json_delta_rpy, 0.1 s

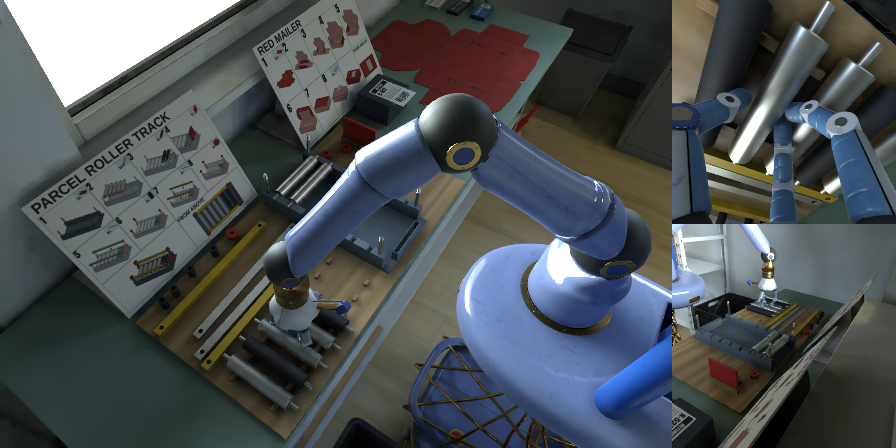R 459 293 33, 0 -2 -100, 0 100 -2, 26, tips 0 -42 146, 10 4 146, -10 4 146. Base. Camera 172 580 900, 34 -50 -79, -83 -56 0

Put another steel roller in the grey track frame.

{"arm": {"thumb": {"thumb_x": 0.0, "thumb_y": 5.9, "thumb_z": -0.1}, "index": {"index_x": -2.1, "index_y": -4.0, "index_z": -0.2}, "middle": {"middle_x": 3.1, "middle_y": -4.0, "middle_z": -1.1}}}
